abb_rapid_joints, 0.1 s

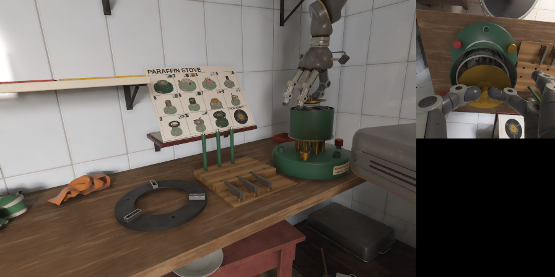R joints 3 11 2 114 -12 58 -130, 547 6 258, 10 5 -99, -38 93 0, 11, tips 0 -20 157, 30 95 176, 0 14 159, -30 94 176. Torso joints 805. Base. Camera -228 487 355, 96 -12 -25, -14 -99 -6
MoveAbsJ [2.7,10.9,2.0,113.6,-12.5,58.0,-130.3], vmax, fine, tool0;
g_MoveTo 10.9;
Set_thumb [0.0,-19.9,157.2];
Set_index [30.3,95.2,176.0];
Set_middle [0.0,14.2,159.3];
Set_ring [-30.3,93.9,175.9];
Set_torso [805.3];
Set_base [0.0,0.0,0.0];

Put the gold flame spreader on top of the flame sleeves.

MoveAbsJ [2.9,11.2,1.9,113.4,-12.5,57.7,-130.5], vmax, fine, tool0;
g_MoveTo 0.0;
Set_thumb [0.0,-16.5,155.4];
Set_index [30.3,94.9,176.0];
Set_middle [0.0,7.4,156.1];
Set_ring [-30.3,94.0,175.8];
Set_base [-0.1,0.0,0.0];
